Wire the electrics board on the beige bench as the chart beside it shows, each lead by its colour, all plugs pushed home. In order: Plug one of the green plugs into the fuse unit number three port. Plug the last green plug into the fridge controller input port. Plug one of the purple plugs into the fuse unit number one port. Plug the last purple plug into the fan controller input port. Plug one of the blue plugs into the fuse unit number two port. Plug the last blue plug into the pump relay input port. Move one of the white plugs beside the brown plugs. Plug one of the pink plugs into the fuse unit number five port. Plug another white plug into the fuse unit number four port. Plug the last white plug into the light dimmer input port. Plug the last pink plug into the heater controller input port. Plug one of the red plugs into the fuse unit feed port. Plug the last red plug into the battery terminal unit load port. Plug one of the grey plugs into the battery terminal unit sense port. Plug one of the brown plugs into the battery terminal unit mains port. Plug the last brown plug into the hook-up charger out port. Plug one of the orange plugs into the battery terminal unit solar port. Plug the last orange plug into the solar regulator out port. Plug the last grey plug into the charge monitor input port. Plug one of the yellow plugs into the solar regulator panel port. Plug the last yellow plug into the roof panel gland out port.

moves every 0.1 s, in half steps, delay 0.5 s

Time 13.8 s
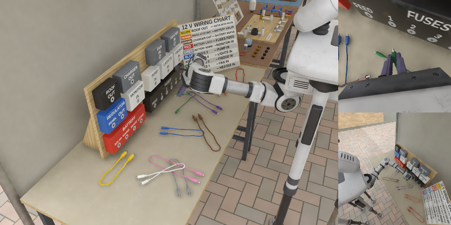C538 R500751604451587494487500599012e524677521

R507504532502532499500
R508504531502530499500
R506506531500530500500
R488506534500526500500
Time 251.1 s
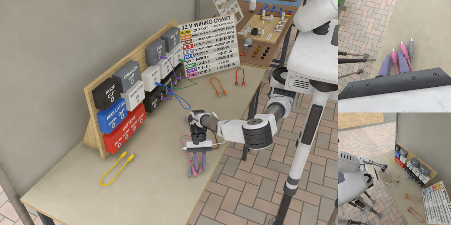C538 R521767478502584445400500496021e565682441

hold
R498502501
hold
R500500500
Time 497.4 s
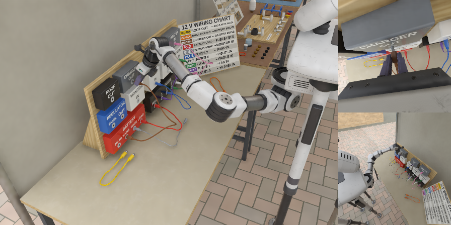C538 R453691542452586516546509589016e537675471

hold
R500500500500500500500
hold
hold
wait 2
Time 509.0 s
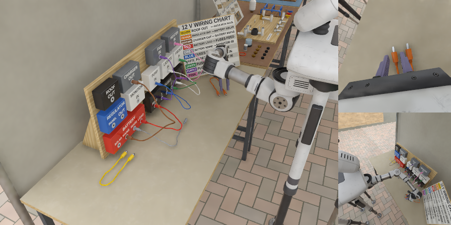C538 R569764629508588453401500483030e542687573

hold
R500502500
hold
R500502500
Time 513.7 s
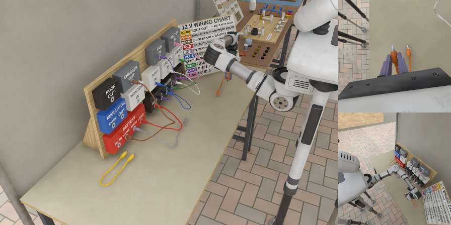C538 R571740624488589457404500527016e543671568

R501456492500534500500
R501456492500534500500
R500456490498534501500
R496456488497534502500
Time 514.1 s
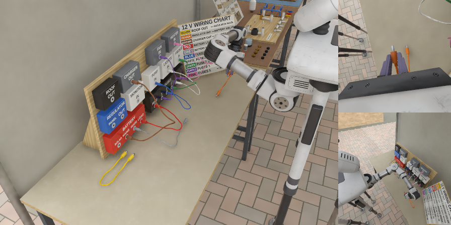C538 R572730622478590462414500551016e544665565

R492456489495532504500
R492456489496532505500
R493456488496534505500
R494454489496534505500
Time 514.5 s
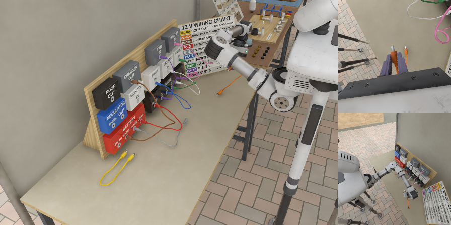C538 R572721620469590469429500571016e544660562

R493452488496532505500
R493452488498532507500
R490454487499534506500
R492454489499534506500
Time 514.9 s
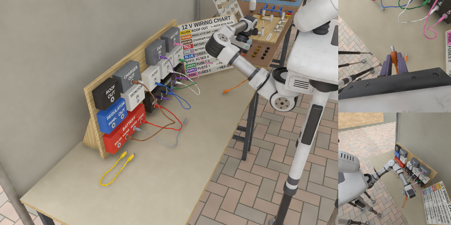C538 R571710617458588477452500588016e544653556

R490456487499532506500
R490456487499532506500
R490454487500534507500
R491452484500534507500
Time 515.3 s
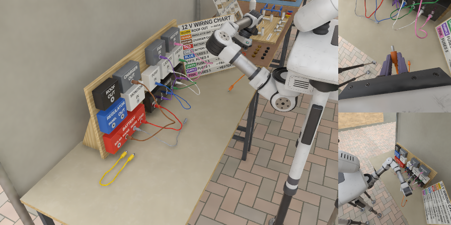C538 R570701615451586485472501596016e544649551

R487452480500532507500
R481452472500530507500
R473454460502526509500
R467454452502520509500
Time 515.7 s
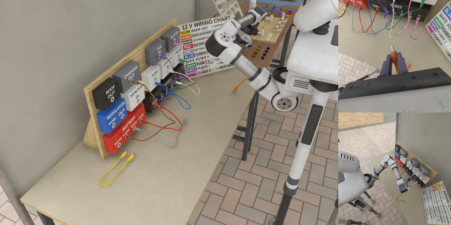C538 R567691613445584498497500600016e543646543

R464456449502518509500
R466458448502518509500
R468460447503518510500
R469460448504518509500e499512411
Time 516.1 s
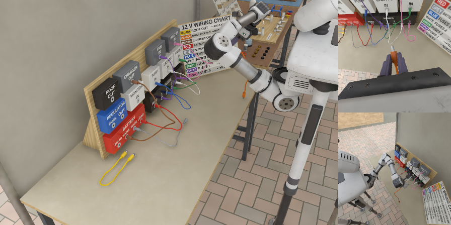C538 R565681608442581513522500598016e540645532

R469458448504518509500
R469458446503518508500e509518411
R467466442502512506500e515518406
R465476436502506506500e524514405
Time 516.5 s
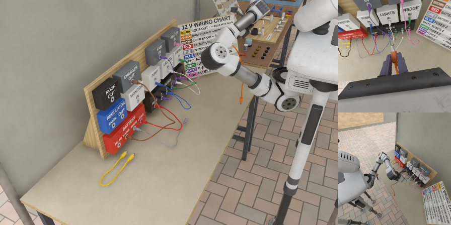C538 R557671597440576524537500593016e536649516

R462486433502500503500e528516407
R462492433501496502500e535516409
R462494433501494502500e539518416
R462492433501494502500
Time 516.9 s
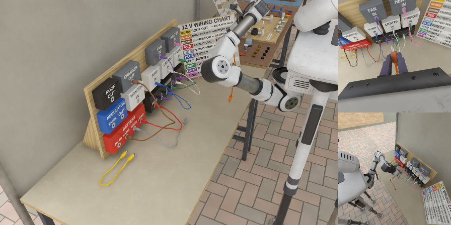C538 R550662586439571535550500587016e536653498

R460492433501494502500e540524427
R461494434500494503500e544520429
R469496446500494503500
R478496464e525512464
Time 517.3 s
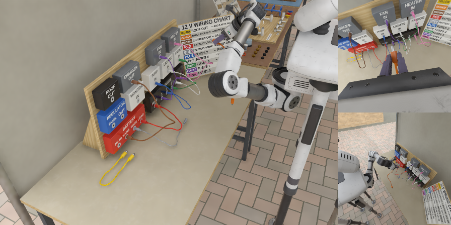C538 R542658572438569537551500586016e542656477

R487498482500498500500
R497500492
hold
hold
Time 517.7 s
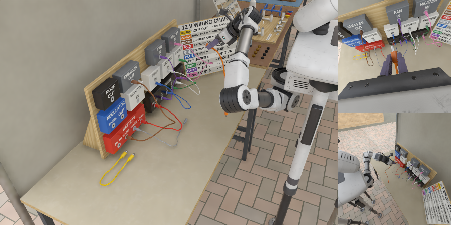C538 R534657557435568535547500588016e550662462

hold
hold
hold
hold
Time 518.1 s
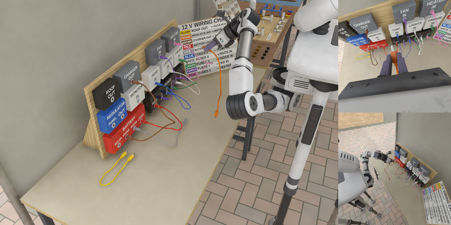C538 R531656552434567534546500589016e553663457

hold
hold
hold
hold
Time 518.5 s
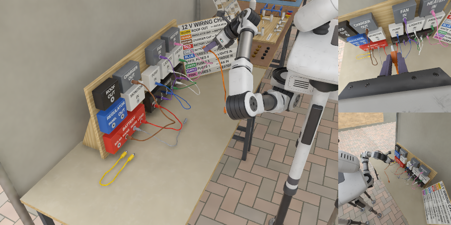C538 R531657552434567534546500589016e553663457

hold
hold
hold
hold
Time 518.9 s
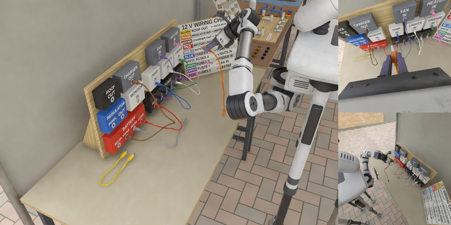C538 R531657552434567534546500589016e553663457

hold
hold
hold
hold
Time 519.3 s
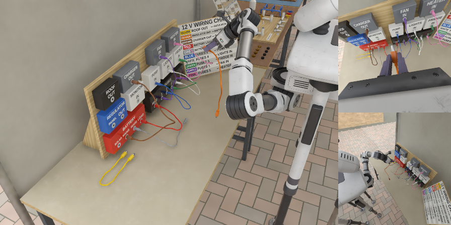C538 R531657552434567534546500589016e553663457

hold
hold
hold
hold
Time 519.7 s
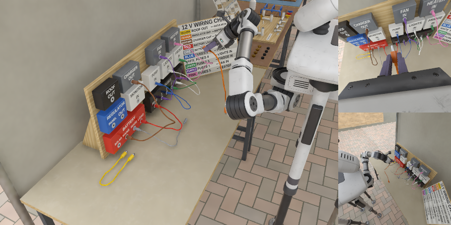C538 R531657552434567534546500589016e553663457

hold
hold
hold
hold
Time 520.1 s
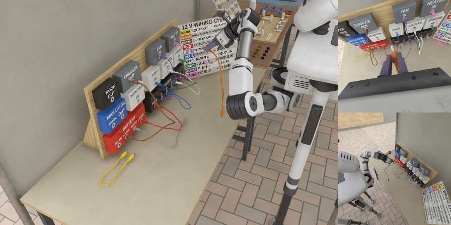C538 R531657552434567534546500589016e553663457

hold
hold
hold
hold
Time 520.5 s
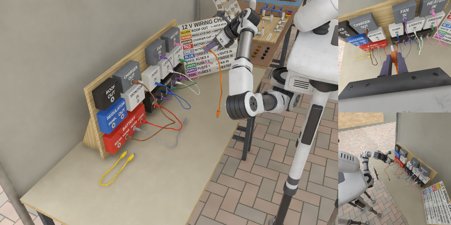C538 R531657552434567534546500589016e553663457

hold
hold
hold
hold
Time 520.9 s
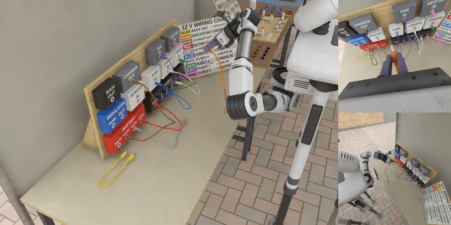C538 R531657552434567534546500589016e553663457

hold
hold
hold
hold
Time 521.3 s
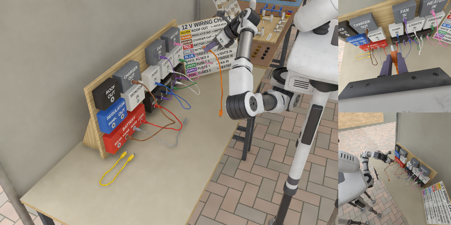C538 R531657552434567534546500589016e553663457

hold
hold
hold
hold
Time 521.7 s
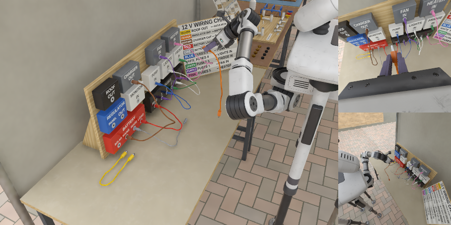C538 R531657552434567534546500589016e553663457

hold
hold
hold
hold
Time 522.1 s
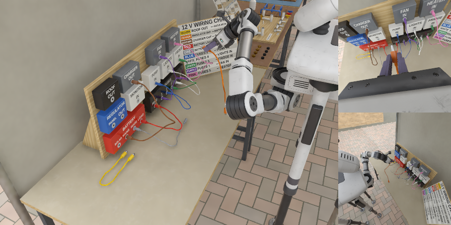C538 R531657552434567534546500589016e553663457

hold
hold
hold
B500502500
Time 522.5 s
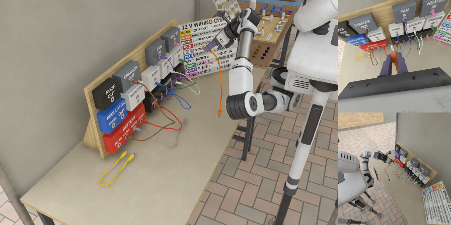C538 R531657552434567534546500589016e553663457

B500506500
B501511500
B501515500
B501518500
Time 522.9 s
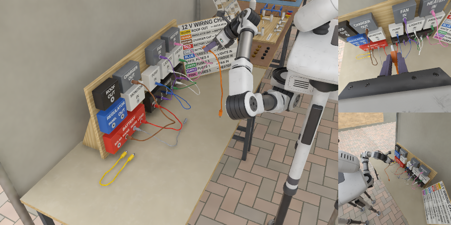C538 R531657552434567534546500589016e553663457

B502522500
B502525500
B502529500
B502532500
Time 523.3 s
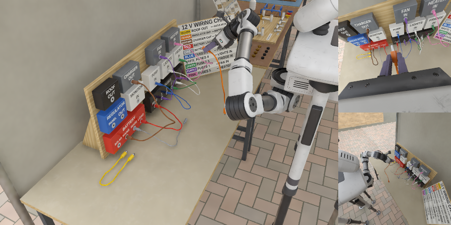C538 R530657550434567534546500589016e552663455

B503534500
B503536500
B503539500
B502541500
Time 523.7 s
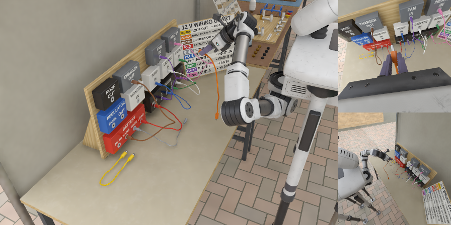C538 R524657541434567534546500589016e545663444

B503543500
B503544500
B503544500
B503544500
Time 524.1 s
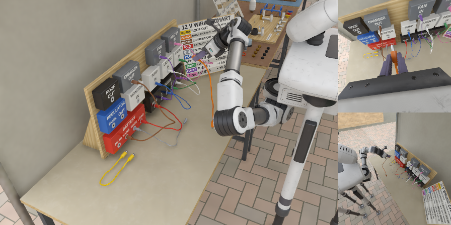C538 R517657530434567534546500589016e539663434

B503544500
B503544500
B503543500
B503542500
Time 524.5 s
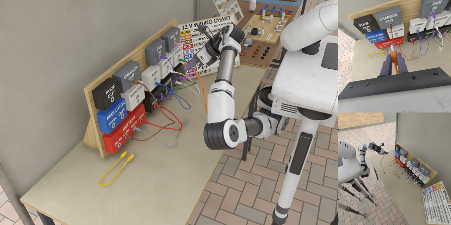C538 R506657512434567534546500589016e528663414

B503540500
B503538500
B503536500
B502534500
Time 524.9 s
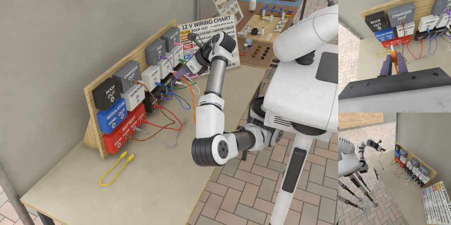C538 R498657498434567534546500589016e520663402

B502531500
B502528500
B502524500
B501521500
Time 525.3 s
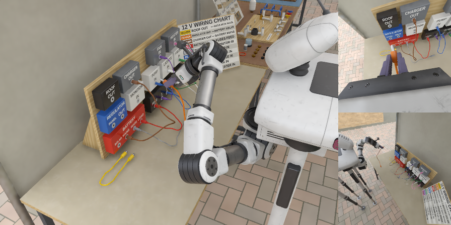C538 R488657483434567534546500589016e511663387

B501517500
B501513500
B501509500
B500505500
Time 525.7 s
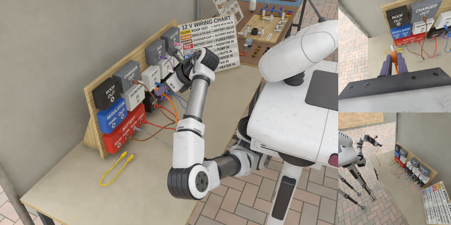C538 R481657470434567534546500589016e502663373

hold
hold
hold
hold
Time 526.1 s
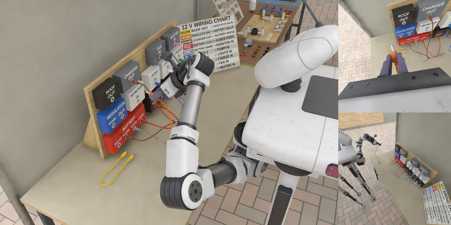C538 R477657464434567534546500589016e499664368

hold
hold
hold
hold
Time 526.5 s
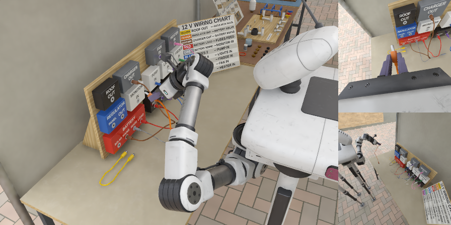C538 R477657463434567534546500589016e499663368

hold
hold
hold
hold
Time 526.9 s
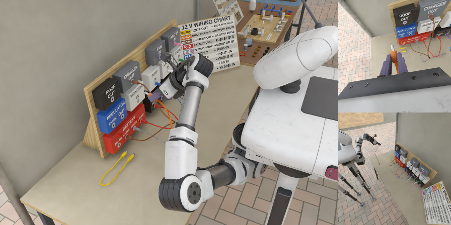C538 R477657463434567534546500589016e499663368

hold
hold
hold
hold
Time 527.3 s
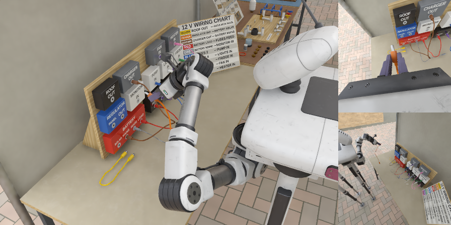C538 R477657463434567534546500589016e499663368

hold
hold
hold
hold
